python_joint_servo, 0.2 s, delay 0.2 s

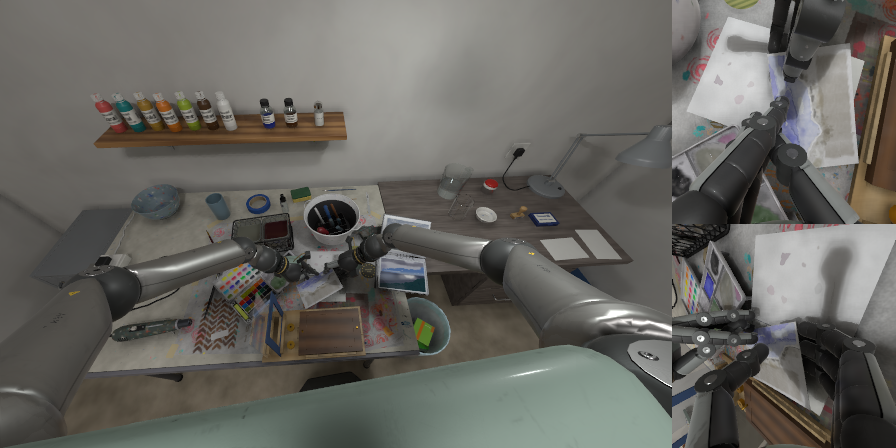R joints 47 32 -84 70 -36 5 -159, 535 -57 46, 11 61 -78, 9 -79 -61, 32, tips 0 -26 145, 23 24 147, 0 24 147, -23 24 146. L joints 56 26 -98 70 -33 3 133, 530 26 44, 7 -54 -84, -99 -12 -1, 0, tips 0 -22 143, 23 -3 154, 0 -32 158, -23 -8 155. Torso joints 872. Base. Head -9 52. Camera 131 -12 852, 61 -9 -79, -15 -99 0
right.servo_j([0.823, 0.551, -1.468, 1.218, -0.622, 0.083, -2.773])
right.gripper.move(0.032)
right.move_thumb(0.000, -0.026, 0.145)
right.move_index(0.023, 0.024, 0.147)
right.move_middle(0.000, 0.024, 0.147)
right.move_ring(-0.023, 0.024, 0.146)
left.servo_j([0.980, 0.459, -1.718, 1.227, -0.573, 0.053, 2.326])
left.gripper.move(0.000)
left.move_thumb(0.000, -0.022, 0.143)
left.move_index(0.023, -0.003, 0.154)
left.move_middle(0.000, -0.032, 0.158)
left.move_ring(-0.023, -0.008, 0.155)
torso.move(0.872)
base.move(0.000, 0.000, 0.000)
head.move(-0.151, 0.899)

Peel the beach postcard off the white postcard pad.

right.servo_j([0.821, 0.555, -1.467, 1.223, -0.621, 0.081, -2.772])
right.move_ring(-0.023, 0.025, 0.146)
left.servo_j([0.980, 0.459, -1.718, 1.226, -0.573, 0.054, 2.326])
left.move_thumb(0.000, -0.037, 0.132)
left.move_index(0.023, -0.009, 0.156)
left.move_middle(0.000, -0.015, 0.156)
left.move_ring(-0.023, -0.007, 0.155)
head.move(-0.153, 0.899)
